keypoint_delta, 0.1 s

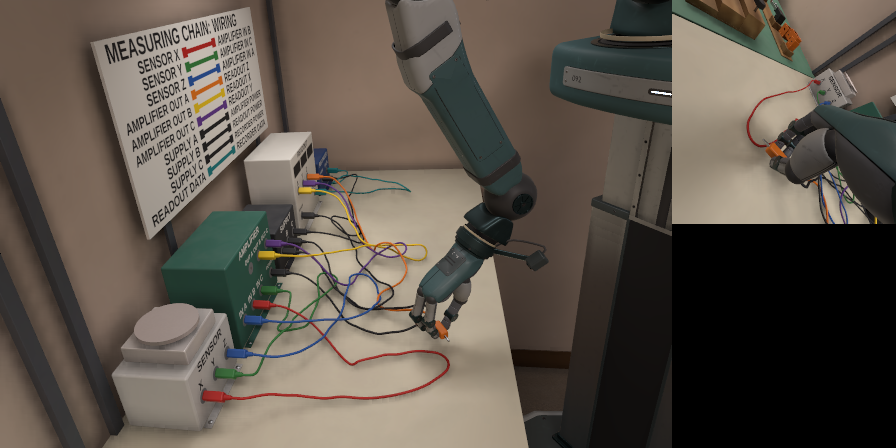R 123 526 670, -6 99 13, -92 0 -40, 7, tips 16 38 123, 24 61 125, 5 60 125. Base. Camera 567, -4 44 90, 100 9 0

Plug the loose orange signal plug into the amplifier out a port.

R520508512496500498509500504t503531484i497483493m500485492 B500500500
